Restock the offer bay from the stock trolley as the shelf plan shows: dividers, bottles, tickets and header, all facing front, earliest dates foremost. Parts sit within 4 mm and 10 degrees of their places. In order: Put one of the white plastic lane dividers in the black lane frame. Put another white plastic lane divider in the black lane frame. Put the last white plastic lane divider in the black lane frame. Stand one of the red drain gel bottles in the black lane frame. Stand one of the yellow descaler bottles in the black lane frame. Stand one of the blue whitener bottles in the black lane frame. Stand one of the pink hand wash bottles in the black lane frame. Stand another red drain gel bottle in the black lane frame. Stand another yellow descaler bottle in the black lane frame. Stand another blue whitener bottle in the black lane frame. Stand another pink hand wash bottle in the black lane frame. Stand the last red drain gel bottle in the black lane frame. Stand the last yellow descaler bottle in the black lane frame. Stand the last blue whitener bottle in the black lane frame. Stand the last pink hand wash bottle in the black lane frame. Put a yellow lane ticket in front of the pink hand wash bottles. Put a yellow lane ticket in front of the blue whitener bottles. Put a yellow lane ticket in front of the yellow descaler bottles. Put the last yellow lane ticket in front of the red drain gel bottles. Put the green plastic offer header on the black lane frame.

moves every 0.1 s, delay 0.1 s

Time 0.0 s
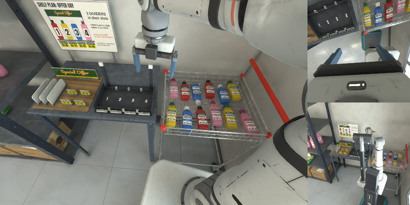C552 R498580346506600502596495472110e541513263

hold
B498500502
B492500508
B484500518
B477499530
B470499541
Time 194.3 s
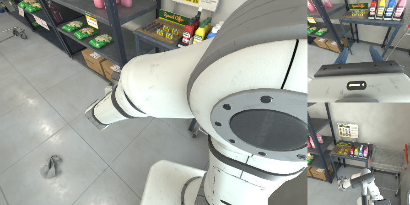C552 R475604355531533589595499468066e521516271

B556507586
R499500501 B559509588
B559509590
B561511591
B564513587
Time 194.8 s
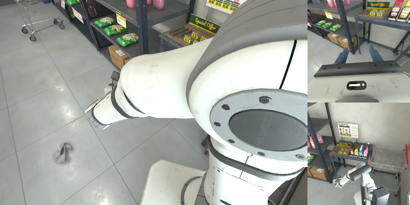C552 R475603355531533589595499468066e520516273

B563511581
B562510577
B563512575
B562512572
B560511569
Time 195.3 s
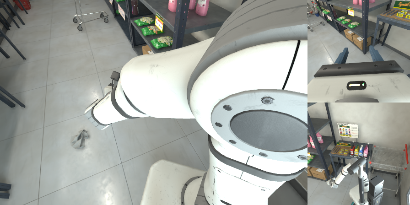C552 R475604355531534589595498468066e522516270

B560514564
B558513561
B555511555
B554513550
B549511547
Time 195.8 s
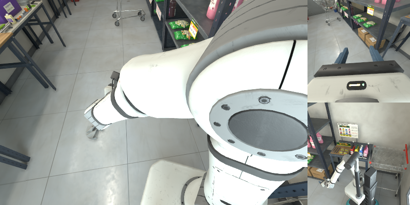C552 R475603355531533589595499468066e521516272

R502499499 B544510544
B541512540
B536512535
B530512531
B525513524
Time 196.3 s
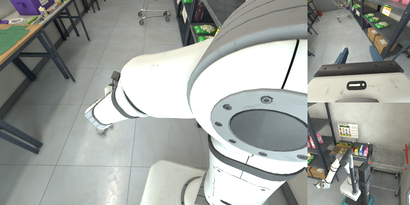C552 R475603355531534589595499468066e521516270

B519513518
R501500500 B514513512
B508513505
hold
hold
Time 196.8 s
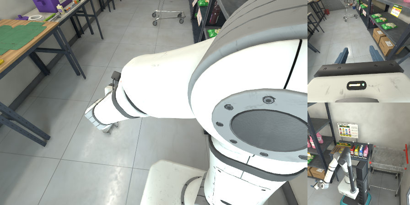C552 R476603355531534589595499468066e521516269

hold
R500500500
hold
hold
R507500501 B500500500
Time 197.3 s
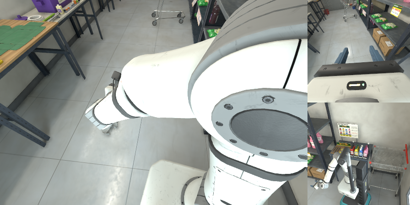C552 R476603355531533589595499468066e521516269

R516500502
R532500505499502500500
R544500505498504501500
R557501506496507501500
R564502507494509502500
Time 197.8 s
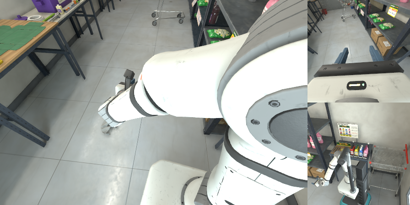C552 R491604357534536587593499464066e531514266

R567502505493512503500
R567502503492515503500
R567503501492516504500
R566503499492516505500
R567502496492516505500
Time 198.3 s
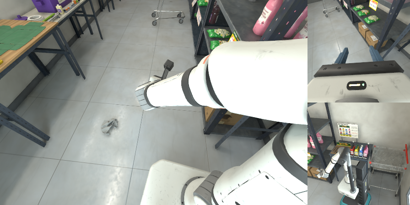C552 R525605360550549572583498444066e543512259

R566502495492516505500
R566502492493516506500
R566501490493516506500
R565501487494516506500
R564502485494516507500
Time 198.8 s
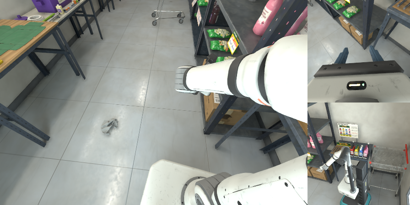C552 R560605357561563549564497424066e546512252

R563502483494517507500
R563501481494517507500
R562502479495516508500
R561502477496516508500
R560501475496516508500
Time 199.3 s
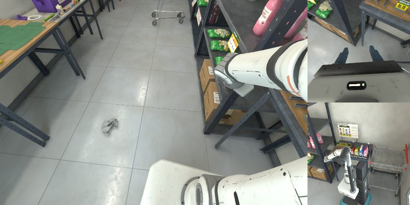C552 R592607348561575525541497409066e545512253

R559501474496516508500
R558501471497516508500
R557501469497516509500
R556501467498516509500
R555502466498516509500
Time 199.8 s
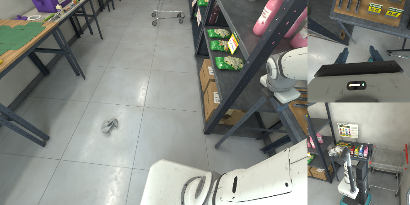C552 R626607332551586503512497401066e550513260

R554502466499515508500
R553502466499514508500
R551502466499512507500
R549502467500509505500
R544504471500506503500
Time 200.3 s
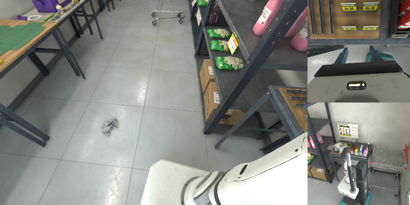C552 R653608314538592492490496401066e564515267

R537507475
R525512484
R514515491
R505514497
R501511499500501500500
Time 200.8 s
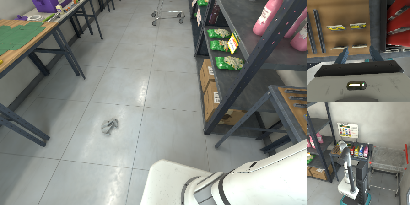C552 R665613306537593491487496401066e573517268

R500506500
hold
hold
hold
R500504500
R500510500
